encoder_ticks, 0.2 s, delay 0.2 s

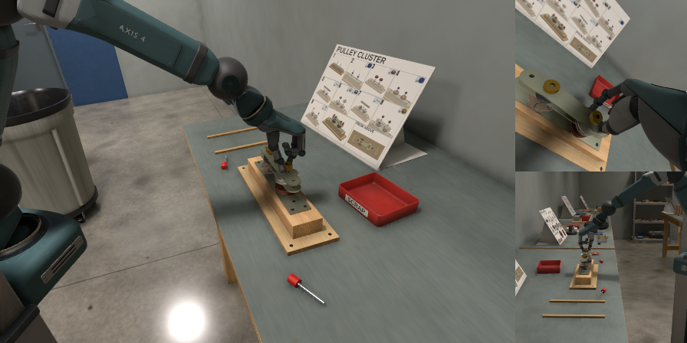R joints 64 19 106 18 0, 323 -507 135, 0 0 -100, 44 -90 0, 3, tips -1 34 124, 30 60 126, 7 45 71. Torso joints 580. Base. Camera -323 -593 505, 84 20 -51, 19 -98 -7
2777,2260,3253,2258,2050,3,-1,34,124,30,60,126,7,45,71,580,0,0,2048

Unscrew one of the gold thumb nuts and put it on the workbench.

2777,2261,3252,2257,2050,18,14,24,124,16,69,126,7,45,71,580,0,0,2048
